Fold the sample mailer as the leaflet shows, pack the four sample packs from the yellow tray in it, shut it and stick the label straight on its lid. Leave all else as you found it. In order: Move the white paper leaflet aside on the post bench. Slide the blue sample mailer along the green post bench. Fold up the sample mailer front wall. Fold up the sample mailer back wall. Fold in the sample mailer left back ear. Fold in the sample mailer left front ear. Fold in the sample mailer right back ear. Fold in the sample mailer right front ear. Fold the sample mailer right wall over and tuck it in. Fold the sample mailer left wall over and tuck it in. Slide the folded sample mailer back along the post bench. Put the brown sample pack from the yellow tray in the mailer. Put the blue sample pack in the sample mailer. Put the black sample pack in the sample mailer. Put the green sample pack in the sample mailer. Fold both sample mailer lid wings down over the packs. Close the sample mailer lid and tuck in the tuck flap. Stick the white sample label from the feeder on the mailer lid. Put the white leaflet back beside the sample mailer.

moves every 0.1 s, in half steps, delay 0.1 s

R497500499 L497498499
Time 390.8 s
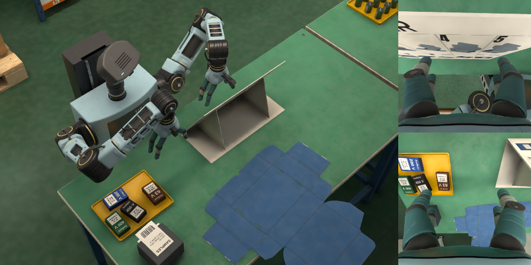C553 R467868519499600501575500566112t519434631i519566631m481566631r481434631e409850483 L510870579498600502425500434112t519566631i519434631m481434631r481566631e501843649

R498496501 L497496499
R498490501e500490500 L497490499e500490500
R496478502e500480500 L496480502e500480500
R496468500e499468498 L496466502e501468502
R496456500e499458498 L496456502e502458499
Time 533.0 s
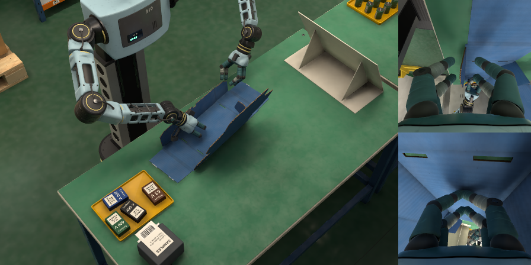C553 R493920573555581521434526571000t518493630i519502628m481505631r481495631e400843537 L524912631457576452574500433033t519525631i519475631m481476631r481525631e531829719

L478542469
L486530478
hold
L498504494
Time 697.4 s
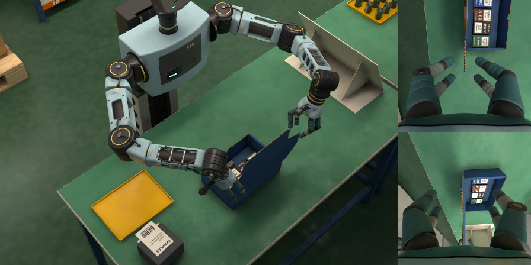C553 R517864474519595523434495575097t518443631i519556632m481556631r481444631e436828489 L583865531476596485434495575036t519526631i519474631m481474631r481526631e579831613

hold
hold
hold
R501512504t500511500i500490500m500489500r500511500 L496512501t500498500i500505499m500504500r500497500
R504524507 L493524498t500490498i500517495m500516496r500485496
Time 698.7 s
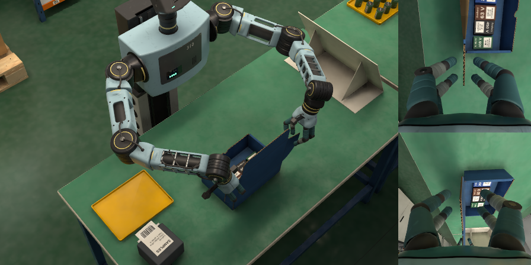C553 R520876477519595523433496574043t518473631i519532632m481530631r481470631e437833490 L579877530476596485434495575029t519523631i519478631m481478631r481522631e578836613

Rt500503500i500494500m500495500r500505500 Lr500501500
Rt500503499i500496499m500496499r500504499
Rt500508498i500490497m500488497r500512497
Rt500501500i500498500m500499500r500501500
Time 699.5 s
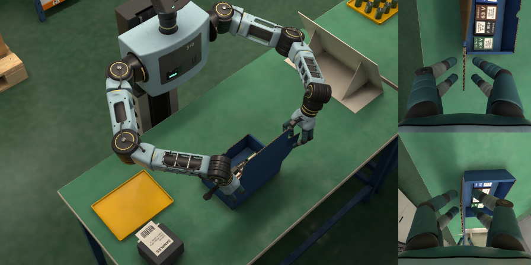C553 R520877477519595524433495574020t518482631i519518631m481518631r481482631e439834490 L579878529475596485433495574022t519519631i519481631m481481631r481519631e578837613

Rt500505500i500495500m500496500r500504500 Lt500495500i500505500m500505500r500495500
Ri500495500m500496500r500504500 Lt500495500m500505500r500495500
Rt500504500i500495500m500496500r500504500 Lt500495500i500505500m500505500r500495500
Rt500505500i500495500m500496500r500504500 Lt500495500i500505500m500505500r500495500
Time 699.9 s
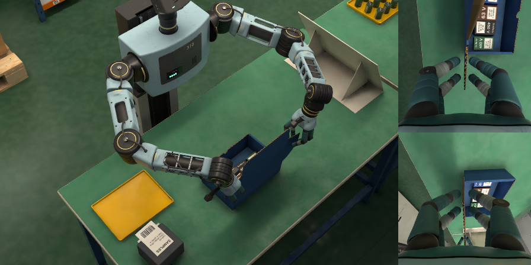C553 R521877476518595525432493573010t518487631i519513631m481514631r481486631e439833490 L580878529475596485433494574012t519514631i519486631m481486631r481514631e578836613

Ri500495500m500496500r500504500 Lt500495500m500505500r500495500
Rt500504500i500495500m500496500r500504500 Lt500495500i500505500m500505500r500495500
Rt500505500i500495500m500496500r500504500 Lt500497500i500505500m500505500r500495500
Rt501500500i500495500m500496500r500504500 Lt500501500m500501500r500495500
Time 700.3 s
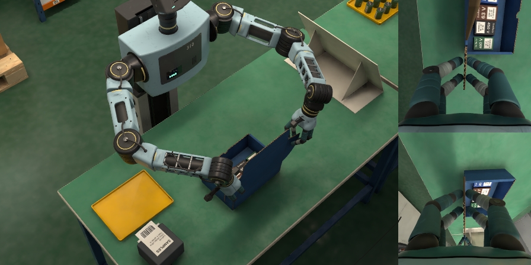C553 R521877476518595525432494573001t518491631i519508631m481510631r481490631e439833490 L580878529475596485433494574002t519509631i519491631m481491631r481509631e578836613

Rt500499500i500500499m500496501r500499500 Lt500499499m500502499r500499500
Rt500506497i500491495m500494497r500507496 Lt500488495i500514493m500516492r500485493
Rt500517492i500477487m500480489r500522488 Lt500479489i500527483m500530482r500472482
Rt500525485i500466476m500469477r500534477 Lt500473483i500535472m500537471r500464471
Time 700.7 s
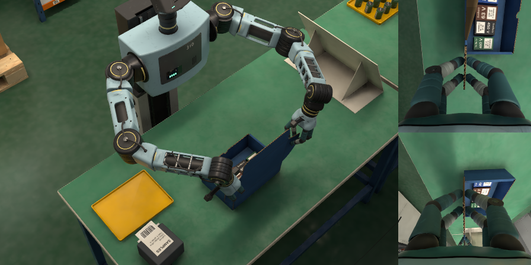C553 R521877476518595525432494573000t519492631i519507631m481507631r481491631e439834490 L580878529475596485433494574000t519507631i519493631m481493631r481507631e578836612

Rt500526484i500464473m500467475r500536474 Lt500475484i500535473m500536472r500465472
R498498504497504500500 L497498503500496500500
R497498505497508500500m500467475r500534475 L497498505500492500500r500466473
R494496508498516501500 L494496508502484499500
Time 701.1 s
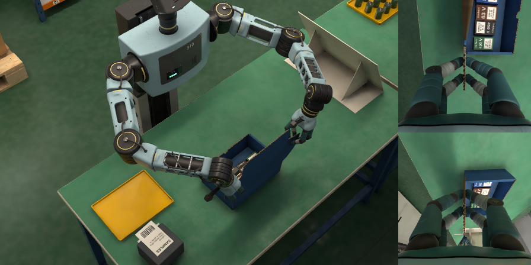C553 R521877476518595524433494574000t519494630i519506631m481506630r481493630e439834490 L579878529475596485432494573000t519506630i519494630m481494631r481506630e578837613

R492496509500524500500 L492496509502476499500
R491496511498532501500 L489496512502468499500
R489496512498538501500 L486498512502464499500
R489496515498542501500e473496497 L486498512502458499500
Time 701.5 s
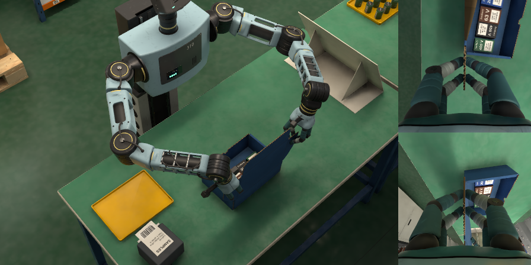C553 R520877478521596521445494583000t519494630i519506630m481506630r481493630e435834489 L578878530478596482422494563000t519506630i519494630m481494631r481506630e579837617

R489496518498544501500 L485496510502456499500
R492496518498546501500 L485496510503454497500
R492498518500548503500 L484498511503452497500
R494498518500548503500 L482498510503452497500
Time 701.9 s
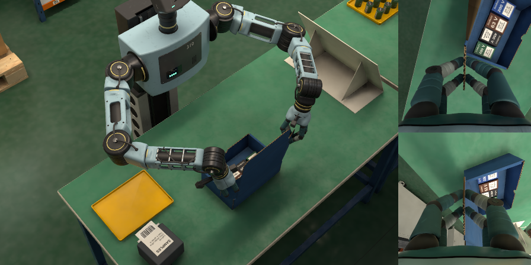C553 R519876480525596513468495595000t519494630i519506630m481506630r481494630e430833489 L576878532485596479409495541000t519506630i519494630m481493631r481506630e580837621

R496498517500548503500 L481498508502452499500
R496496517498548501500 L481498508502452499500
R494496518498548501500 L481498506502452499500
R496496520498548501500t500524485m500466474 L480498504502452499500
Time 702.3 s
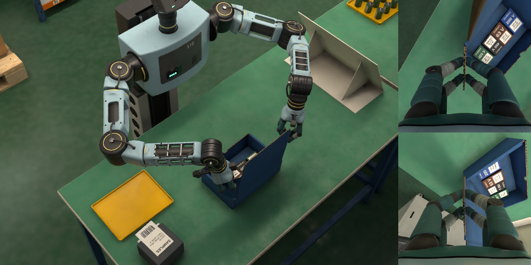C553 R519876483526596506495495600000t519494630i519506630m481506630r481494630e428833489 L573878533492597476401495514000t519506630i519494630m481493631r481506630e581837623

R498496520498548501500e503490497 L480498504502452499500
R500496518497548503500 L480498501503452497500
R503496519498548501500 L482498500503452497500
R503496519498548501500 L480496498502452499500
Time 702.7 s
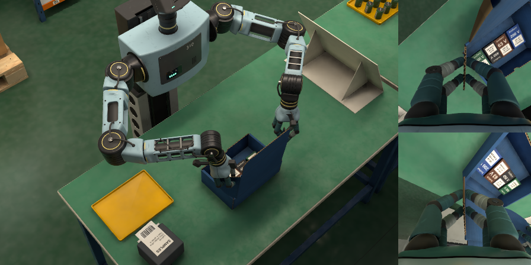C553 R519876486525597497523497597000t519493630i519506630m481507630r481494630e428832488 L570878533500597477401497486000t519506630i519494630m481493631r481506630e580838621

R503496519500548503500 L482496497502452499500
R504496517498548501500 L482496497502452499500
R507496518498548501500m500466473r500532476 L483498496502452499500
R509498516498546501500 L483500496502454499500
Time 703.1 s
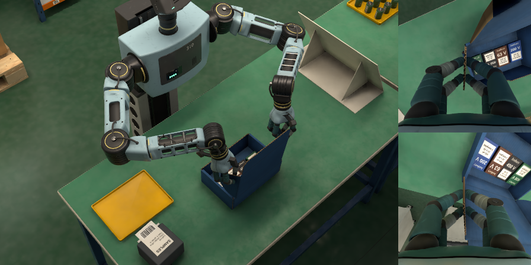C553 R520876488522597490549498587000t519493630i519506630m481507630r481494630e431832489 L567877532507598479409498459000t519506630i519494630m481493631r481506630e580838618

R507498515498544501500 L485500495502456499500
R506498513498540501500 L485500495502460499500
R506498513498538501500 L486500493502462499500
R508498512498534501500 L488498495502466499500
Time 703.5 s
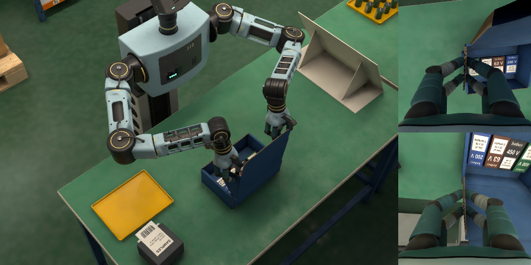C553 R521876490518597484569500572000t519493630i519506630m481507630r481494630e436832489 L565877531513598483422500438000t519506630i519494630m481493631r481506630e578838613

R506498510498532501500 L490498495502468499500
R505498509498526501500 L492498497502472499500
R504498507498522501500 L495498497502478499500
Lt500476485r500466474
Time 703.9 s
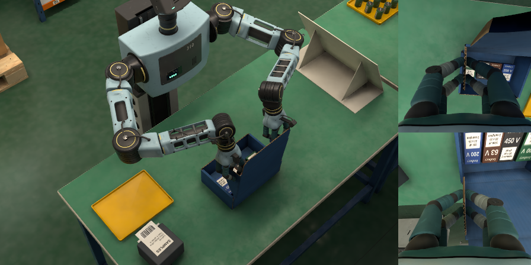C553 R523876492513597480581501559000t519493630i519506630m481507630r481494630e439832490 L564877529517598487434501425000t519506630i519494630m481493631r481506630e577838609

R500498503500508500500m500465472r500532477
L498498501499496498500
hold
hold
